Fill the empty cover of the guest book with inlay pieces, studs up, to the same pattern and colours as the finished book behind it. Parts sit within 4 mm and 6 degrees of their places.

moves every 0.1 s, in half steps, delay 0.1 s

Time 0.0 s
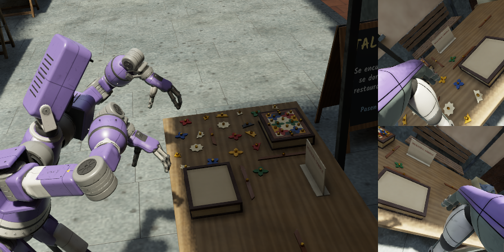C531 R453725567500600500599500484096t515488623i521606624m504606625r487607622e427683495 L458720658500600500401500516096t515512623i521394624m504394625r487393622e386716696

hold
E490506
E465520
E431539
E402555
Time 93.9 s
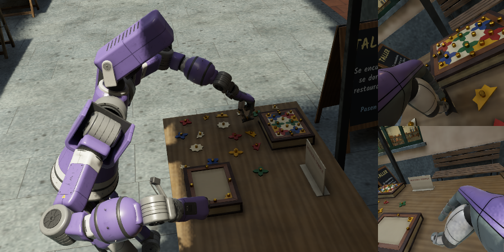C531 R490732518497570571600500504015t515526624i515568625m506544574r490540566e397719492 L545769714501600500406500467000t515464624i516442625m507456571r490460562e454695726

L479458426500506502500t501491497m500500497r500500497
L478478416500506500500
L476490412500506500500i501508498m500500497r500499497e510496495
L474496410500506502500e516498493
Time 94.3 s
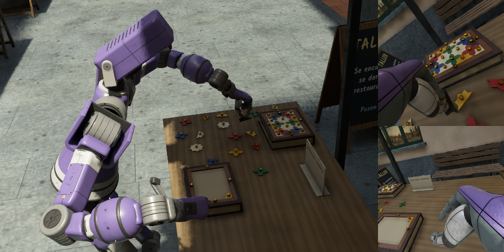C531 R490732518497570571600500504015t515526624i515568625m506544574r490540566e397719492 L540761698500600500404500471000t515464624i516442625m507456567r490459559e452692727

L474494412500506502500e521502491
L472498408500506502500t501492498m500500497r500499498e527508488
L474492410500506500500e529506484
L474496408500506500500e535508480
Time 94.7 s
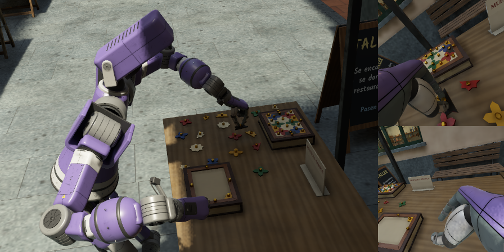C531 R490732518497570571600500504015t515526624i515568625m506544574r490540566e397719492 L535760680500600500403500475000t515464624i516442626m507456564r490458556e456693725

L476498410500506500500m500499499r500499500e540510477
L476502410500508502500e544514473
L476500412500508500500e546514469
L474502412500506500500e547514463
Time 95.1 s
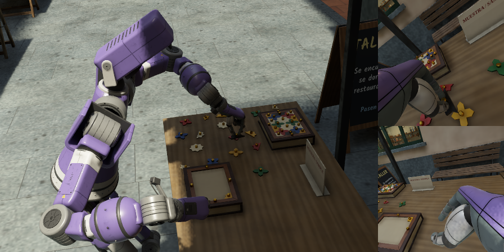C531 R490732518497571571600500504015t515526624i515568625m506544574r490540566e397719492 L529760660500600500402500480001t515464624i516442626m507455563r490457556e464695720

L474500412500506500500e549514457
L474500410498508502500e551516451
L472504408500508502500e554520445
L474498410500508500500e552518439
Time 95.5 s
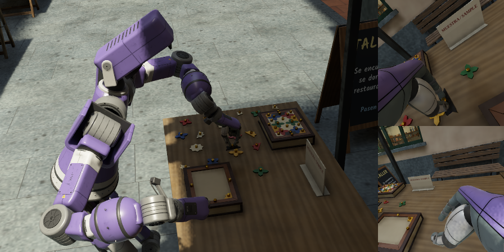C531 R490732518497570571600500504015t515526624i515568625m506544574r490540566e397719492 L523760641500600500401500485001t515464624i516442626m507455563r490457556e475698711

L472498408500508500500e551518433
L472502410500506500500e549518429
L476500412500506500500e543516425
L474502412500506500500e539518422
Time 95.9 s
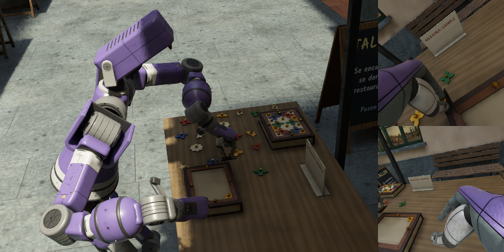C531 R490732518497571571600500504015t515526624i515568625m506544574r490540566e397719492 L518760622500600500401500490001t515464624i516442626m507455563r490457556e486702697

L472500410500508500500e536518418
L472502412500506500500e530516416
L474500410498506500500e526514412
L474502410500506500500e520514411
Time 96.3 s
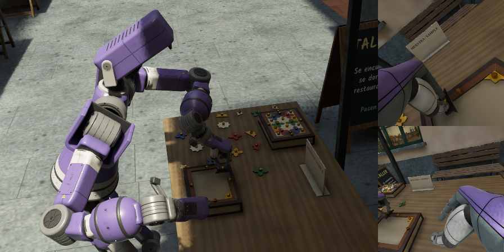C531 R490732518497571571600500504015t515526624i515568625m506544574r490540566e397719492 L512760603500600500400500494001t515464624i516442626m507455563r490457556e493706680

L474504412500506500500e514516411
L474502408498506500500e508512408
L477508420500504500500
L480514433500504500500
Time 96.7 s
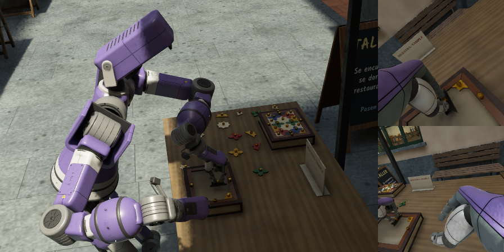C531 R490732518497571571600500504015t515526624i515568625m506544574r490540566e397719492 L507761584500600500400500499001t515464624i516442626m507455563r490457556e497709661

L487524455
L492526473
L497520488
L498510496
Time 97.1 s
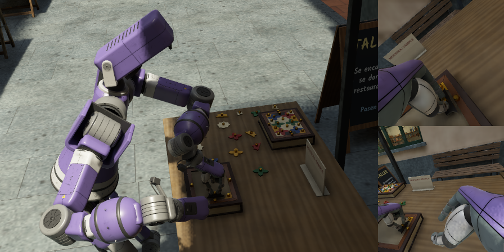C531 R490732518497571571600500504015t515526624i515568625m506544574r490540566e397719492 L504765575500600500400500500001t515464624i516442626m507455563r490457556e495712649

hold
hold
hold
L500500500500500498500
L496502500500498496500
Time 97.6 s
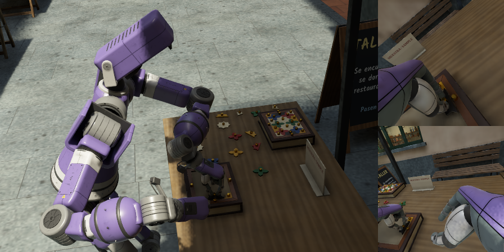C531 R490732518497570571600500504015t515526624i515568625m506544574r490540566e397719492 L504766575500600500400500500001t515464624i516442626m507455563r490457556e495713649

L494504500502498494500
L496506500
L500506502
L500506502
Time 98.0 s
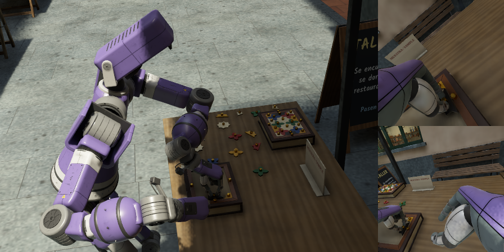C531 R490732518497570571600500504015t515526624i515568625m506544574r490540566e397719492 L503767575503600501400503499001t515464624i516442626m507455563r490457556e495714648

L500504500
L500504500
L500504500
L500504500
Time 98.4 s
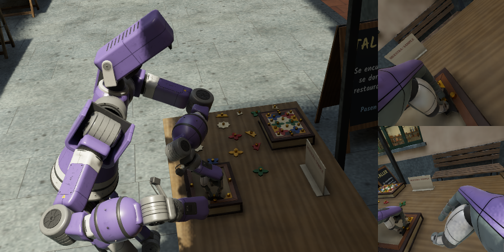C531 R490732518497570571600500504015t515526624i515568625m506544574r490540566e397719492 L503768575503600501400503499001t515464624i516442626m507455563r490457556e495714648

hold
L500502498
hold
L500502500
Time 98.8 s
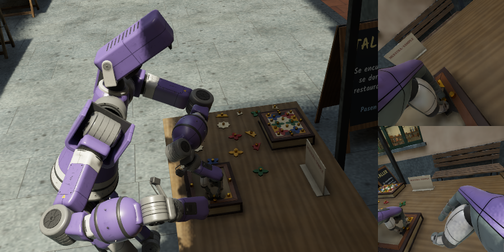C531 R490732518497570571600500504015t515526624i515568625m506544574r490540566e397719492 L503768575503600501400503499000t515464624i516442626m507455563r490457556e494714648

hold
hold
L500500500
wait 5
Lt501496499i501504499
Lt501500500i500501500
Lt500501500i500499500
Lt500502500i500498500
Lt500502500i500498500
Lt500503500i500497500
Lt500508500i499494500m500501504r500501504
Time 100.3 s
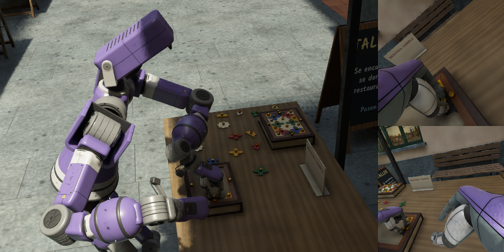C531 R490732518497570571600500504015t515526624i515568625m506544574r490540566e397719492 L503769575503600501400503499004t515466624i516440626m507455563r490457556e494715648

Lt500509500r500501505
Lt500508500m499501508r500501505
Lt500505500r500501505
Lt500503500r500501505
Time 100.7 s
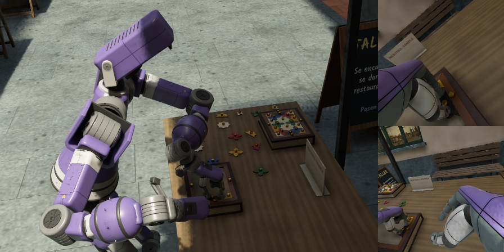C531 R490732518497570571600500504015t515526624i515568625m506544574r490540566e397719492 L503769575503600501400503499014t515474624i515434626m507456567r490458561e494715648

Lm500500502r500501504
Lt500501500m500500502
Lt500499500m500500502
L500498500m500500502
L500494500m500500502
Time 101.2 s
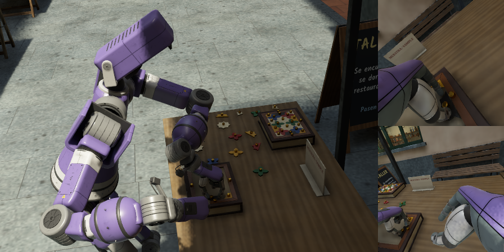C531 R490732518497570571600500504015t515526624i515568625m506544574r490540566e397719492 L503769575503600501400503499016t515476624i515433626m506457572r490459566e494715648

L500486500t500498500
L500482500t500498500
L500482500
L500482500
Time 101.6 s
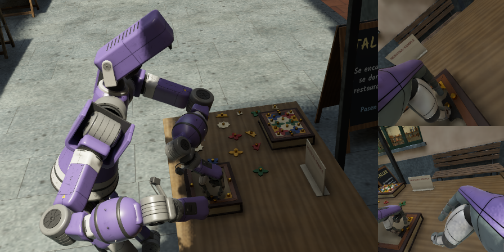C531 R490732518497570571600500504015t515526624i515568625m506544574r490540566e397719492 L503766575503600501400503499014t515474624i515433626m506457574r490459566e495714648

L500486500
hold
hold
hold
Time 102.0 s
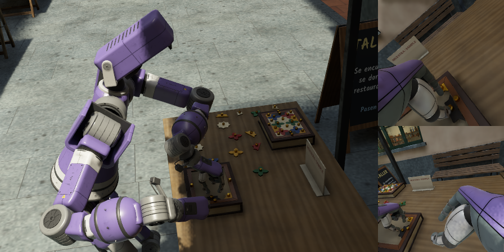C531 R490732518497570571600500504015t515526624i515568625m506544574r490540566e397719492 L503763575503600501400503499013t515473624i515433626m506457574r490459566e495713648

L496502500
L492504499
L488510497
L488514497
L492516497
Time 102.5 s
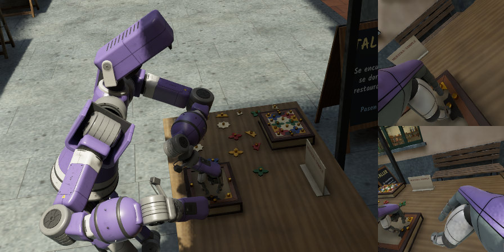C531 R490732518497570571600500504015t515526624i515568625m506544574r490540566e397719492 L502764575503600501400503499013t515473624i515433626m506457574r490459566e495713647

L498516500
L500514500
L502510500
L500506500
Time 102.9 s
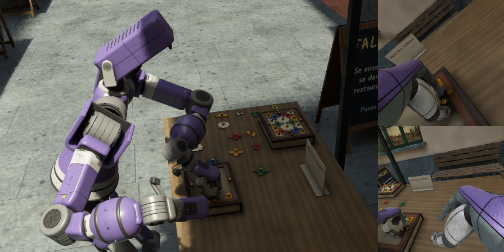C531 R490732518497570571600500504015t515526624i515568625m506544574r490540566e397719492 L501767575503600501400503499013t515473624i515433626m506457574r490459566e494715647

hold
hold
hold
Lt500496500i501507499
hold
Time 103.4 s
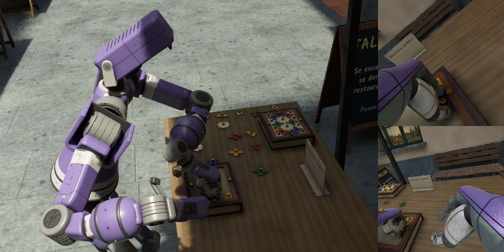C531 R490732518497570571600500504015t515526624i515568625m506544574r490540566e397719492 L501768575503600501400503499013t515473624i515433626m506457574r490459566e494716647

Lt500496500
Lt500497500i500504500
Lt500497500i500503500
Lt500497500i500504500
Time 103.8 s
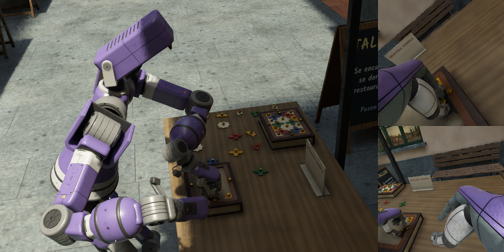C531 R490732518497570571600500504015t515526624i515568625m506544574r490540566e397719492 L501768575503600501400503499005t515468624i516441625m506457574r490459566e494716647

Lt499496500i500504500
Lt499496500i500504500
Lt500497499i500503499
Lt501493498i501507497m500500497r500500498
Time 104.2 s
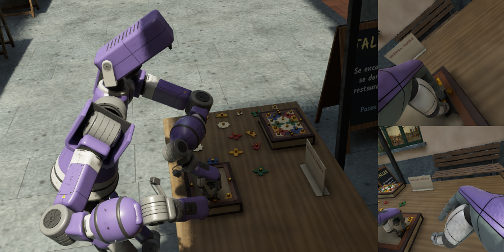C531 R490732518497570571600500504015t515526624i515568625m506544574r490540566e397719492 L501768575503600501400503499001t515466625i516443626m506457574r490459566e494716647

Lt501492497i501507497r500500497
Lt501491497i501509497m500500497
Lm500500497r500500497
L502500500m500500497r500500497
